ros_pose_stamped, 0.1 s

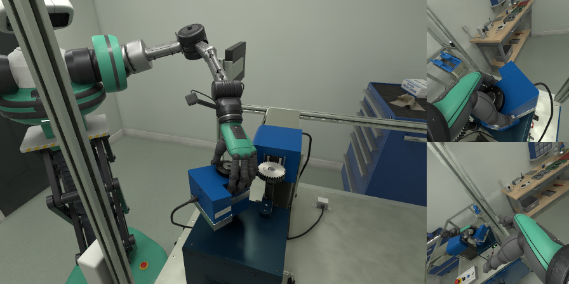R 441 -36 1372, -11 88 -47, 99 8 -7, 96, tips 15 -12 123, 21 106 124, 4 106 125, -13 107 122, -28 104 102. L 563 378 1123, 3 -28 -96, -100 -7 -1, 72, tips 19 3 124, 23 -84 128, 2 -83 131, -16 -82 125, -29 -84 108. Camera 963 162 1491, -79 37 -50, 43 90 -2
right_pose: {position: {x: 0.4407, y: -0.0358, z: 1.3722}, orientation: {x: -0.593, y: -0.618, z: -0.326, w: 0.401}}
right_gripper: {position: 0.0960}
right_thumb: {thumb_x: 0.0149, thumb_y: -0.0120, thumb_z: 0.1231}
right_index: {index_x: 0.0211, index_y: 0.1056, index_z: 0.1242}
right_middle: {middle_x: 0.0039, middle_y: 0.1063, middle_z: 0.1253}
right_ring: {ring_x: -0.0126, ring_y: 0.1067, ring_z: 0.1216}
right_little: {little_x: -0.0281, little_y: 0.1044, little_z: 0.1022}
left_pose: {position: {x: 0.5627, y: 0.3781, z: 1.1228}, orientation: {x: 0.722, y: -0.677, z: 0.106, w: 0.092}}
left_gripper: {position: 0.0720}
left_thumb: {thumb_x: 0.0187, thumb_y: 0.0032, thumb_z: 0.1238}
left_index: {index_x: 0.0234, index_y: -0.0844, index_z: 0.1282}
left_middle: {middle_x: 0.0023, middle_y: -0.0832, middle_z: 0.1306}
left_ring: {ring_x: -0.0164, ring_y: -0.0819, ring_z: 0.1248}
left_little: {little_x: -0.0290, little_y: -0.0838, little_z: 0.1085}

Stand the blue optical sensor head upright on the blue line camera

right_pose: {position: {x: 0.4392, y: -0.0368, z: 1.3727}, orientation: {x: -0.593, y: -0.618, z: -0.327, w: 0.401}}
left_pose: {position: {x: 0.5610, y: 0.3778, z: 1.1414}, orientation: {x: 0.722, y: -0.677, z: 0.108, w: 0.093}}
left_gripper: {position: 0.0569}
left_thumb: {thumb_x: 0.0162, thumb_y: -0.0316, thumb_z: 0.1217}
left_index: {index_x: 0.0228, index_y: -0.0688, index_z: 0.1275}
left_middle: {middle_x: 0.0035, middle_y: -0.0702, middle_z: 0.1288}
left_ring: {ring_x: -0.0141, ring_y: -0.0666, ring_z: 0.1226}
left_little: {little_x: -0.0288, little_y: -0.0841, little_z: 0.1084}
